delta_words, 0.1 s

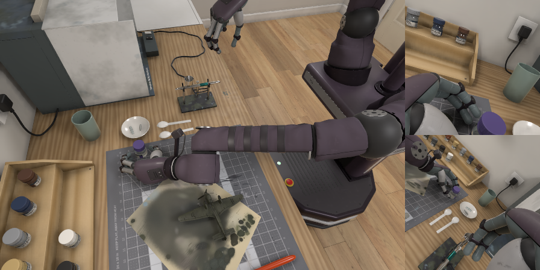R 82 419 663, 0 100 -1, -86 0 -50, 45, tips 15 12 140, 23 71 141, 6 72 140, -9 32 70, -22 31 62. L -177 610 382, -42 55 72, 87 0 50, 52, tips 15 -8 139, 24 -75 140, 6 -75 141, -9 -32 70, -22 -31 62. Camera 634, 2 80 60, 100 -2 0

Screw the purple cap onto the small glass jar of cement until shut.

R close 1t500500500i500500500m500500500r500500500l500501499 L right 6 up 9 near 10 open 1t500501500i500500500m500500500r500500501l500500500
